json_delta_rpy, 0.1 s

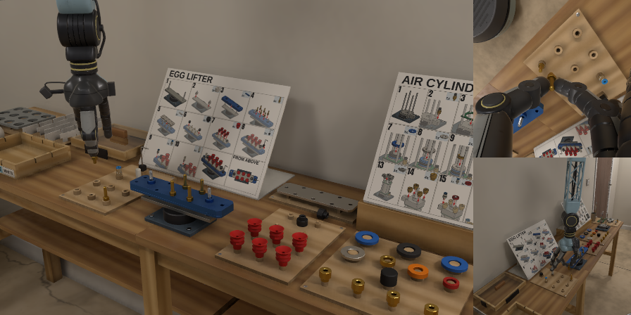R 572 229 937, 1 0 -100, 74 67 1, 3, tips 0 -15 175, 30 107 171, 0 12 178, -30 96 176. Base. Camera -279 -722 1381, 79 50 -36, 53 -85 -1

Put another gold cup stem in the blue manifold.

{"arm": {"position": {"x": 0.4, "y": -8.7, "z": 4.3}, "rotation": {"roll": 0.1, "pitch": -0.1, "yaw": -3.0}, "grip": 0.00}}
